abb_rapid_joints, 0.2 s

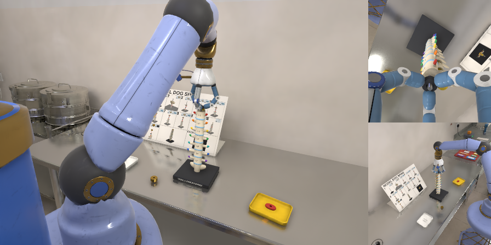R joints 55 33 52 79 -26 80 16, 525 -181 287, 0 0 -100, 95 -32 0, 16, tips 0 -16 132, 14 8 132, -14 7 132. Torso joints 531. Base. Camera -270 -190 525, 93 8 -35, 10 -99 4
MoveAbsJ [54.6,33.4,52.2,78.6,-26.2,80.5,15.8], vmax, fine, tool0;
g_MoveTo 16.1;
Set_thumb [0.0,-16.2,132.0];
Set_index [14.0,7.7,132.1];
Set_middle [-14.1,7.4,132.1];
Set_torso [530.7];
Set_base [0.0,0.0,0.0];

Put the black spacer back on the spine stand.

MoveAbsJ [54.7,33.3,52.2,78.8,-26.2,80.3,15.8], vmax, fine, tool0;
g_MoveTo 1.6;
Set_thumb [0.0,-13.6,130.5];
Set_index [10.0,5.4,130.5];
Set_middle [-11.6,6.3,130.8];
